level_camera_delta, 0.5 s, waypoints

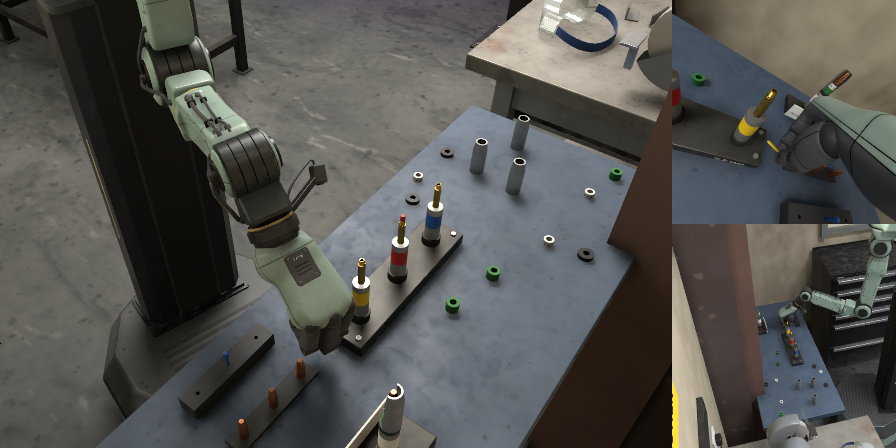R -20 724 519, 0 100 0, 60 0 -80, 0, tips 19 47 149, 22 65 151, 8 53 81, -13 49 72. Base. Camera 767, 0 70 71, 100 0 0

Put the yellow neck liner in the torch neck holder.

R502487500498500502500t501505498i501495498m500500500r500501500
